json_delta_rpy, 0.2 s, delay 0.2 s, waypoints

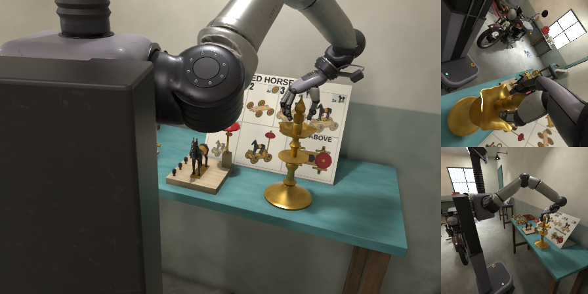R 434 -359 243, 0 0 -100, -10 99 0, 36, tips 13 15 104, 18 64 105, 3 63 105, -10 64 102. Base. Camera -428 -206 566, 90 4 -44, 7 -100 4

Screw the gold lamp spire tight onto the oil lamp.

{"arm": {"position": {"x": 2.1, "y": -1.7, "z": 0.0}, "rotation": {"roll": 0.4, "pitch": 0.2, "yaw": 57.5}, "thumb": {"thumb_x": 0.1, "thumb_y": -0.1, "thumb_z": 0.0}, "index": {"index_x": 0.0, "index_y": 0.1, "index_z": 0.0}, "middle": {"middle_x": 0.0, "middle_y": 0.4, "middle_z": 0.0}, "ring": {"ring_x": 0.0, "ring_y": -0.8, "ring_z": 0.0}}, "base": {"forward": -0.1, "left": 0.7, "turn_left": 0.0}}
